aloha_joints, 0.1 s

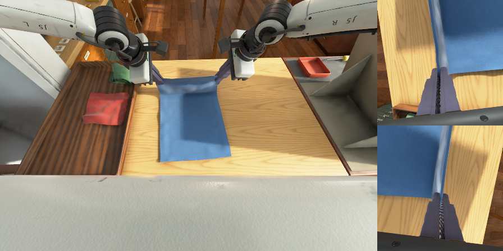R joints 112 33 -125 98 -89 42 -32, 574 -115 119, 38 24 -89, 91 8 41, 3. L joints 114 31 -126 104 -98 45 -12, 556 109 120, 42 -18 -89, -91 -7 -41, 3. Torso joints 353. Base. Head 0 60. Camera 137 0 505, 50 0 -87, 0 -100 0
[1.992, 0.543, -2.204, 1.812, -1.707, 0.778, -0.205, 0.02, 1.953, 0.572, -2.182, 1.707, -1.553, 0.735, -0.565, 0.02, 0.353, 0.000, 0.000, 0.000, 0.002, 1.046]

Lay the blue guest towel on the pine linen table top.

[1.960, 0.573, -2.184, 1.886, -1.842, 0.803, -0.089, 0.01, 1.957, 0.593, -2.210, 1.792, -1.682, 0.707, -0.433, 0.00, 0.355, 0.000, 0.000, -0.001, 0.001, 1.045]
